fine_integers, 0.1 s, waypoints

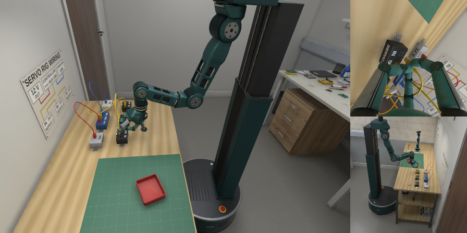R 535 104 85, 68 6 -73, 73 6 68, 5, tips 0 2 142, 13 7 151, -13 7 150. Base. Camera 324 857 701, -6 -82 -57, -100 3 6
53482,10433,8490,17229,18697,7372,459,0,238,14207,1289,744,15054,-1258,726,15039,0,0,0

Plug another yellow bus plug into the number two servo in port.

53483,10421,8432,16931,18953,7307,2787,0,1338,13406,-2312,-1356,11854,2342,-1374,11839,-2,0,3
